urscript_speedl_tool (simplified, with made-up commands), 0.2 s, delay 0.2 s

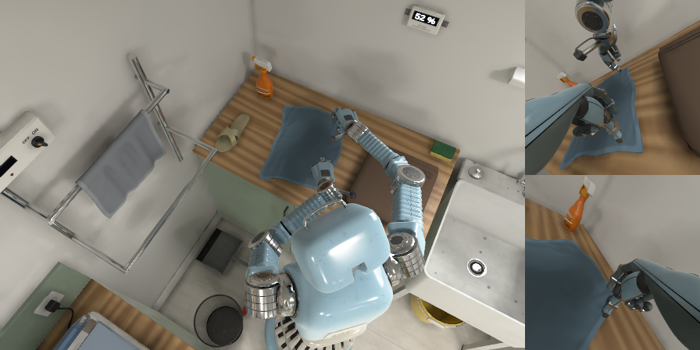R 283 1351 968, -1 100 3, -13 -3 99, 44, tips 16 59 128, 25 119 127, 6 120 128, -9 63 72, -20 61 63. L 202 1352 709, 0 100 -1, 1 -1 -100, 44, tips 16 -59 128, 26 -119 127, 7 -119 127, -9 -63 72, -21 -61 63. Camera 2327, -4 88 47, 100 4 0

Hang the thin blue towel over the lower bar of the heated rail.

right: speedl(in_tool([-0.001, 0.001, 0.008, 0.00, 0.00, 0.00]), a=5)
right: rq_move(152)
right: set_thumb([0.000, 0.000, 0.000])
right: set_index([0.000, 0.000, 0.000])
right: set_middle([0.000, 0.000, 0.000])
right: set_ring([0.000, 0.000, 0.000])
right: set_little([0.000, 0.000, 0.000])
left: speedl(in_tool([-0.001, 0.000, 0.006, 0.00, 0.00, 0.00]), a=5)
left: rq_move(152)
left: set_thumb([0.000, 0.000, 0.000])
left: set_index([0.000, 0.000, 0.000])
left: set_middle([0.000, 0.000, 0.000])
left: set_ring([0.000, 0.000, 0.000])
left: set_little([0.000, 0.000, 0.000])
